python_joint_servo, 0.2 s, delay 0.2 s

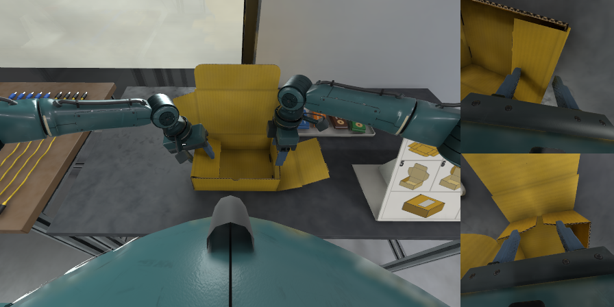R joints 73 33 -88 88 75 -82 -33, 493 -142 85, 1 0 -100, -100 1 -1, 68. L joints 78 35 -103 92 83 -53 58, 490 90 64, 11 -30 -95, 2 95 -30, 60. Torso joints 443. Base. Head 0 52. Camera 104 0 565, 62 0 -78, 0 -100 0
right.servo_j([1.271, 0.569, -1.538, 1.539, 1.310, -1.426, -0.580])
right.gripper.move(0.068)
left.servo_j([1.366, 0.605, -1.789, 1.603, 1.453, -0.922, 1.015])
left.gripper.move(0.060)
torso.move(0.443)
base.move(0.000, 0.000, 0.000)
head.move(0.001, 0.900)

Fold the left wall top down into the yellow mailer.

right.servo_j([1.260, 0.563, -1.545, 1.527, 1.311, -1.420, -0.588])
right.gripper.move(0.067)
left.servo_j([1.367, 0.523, -1.918, 1.729, 0.887, -1.010, 1.496])
left.gripper.move(0.041)
head.move(0.003, 0.898)
